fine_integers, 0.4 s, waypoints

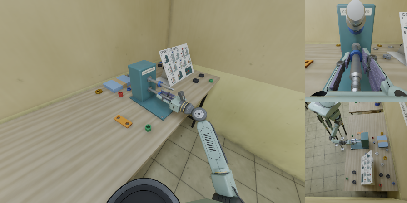R 731 -173 96, 81 58 0, 58 -81 0, 32. Base. Head -12 40. Camera 239 -17 475, 75 -15 -64, -20 -98 0
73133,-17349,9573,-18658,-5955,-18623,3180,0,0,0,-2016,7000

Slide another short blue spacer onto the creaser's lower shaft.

73111,-17390,9587,-18660,-5972,-18630,5199,-3,30,-3,-2007,6999
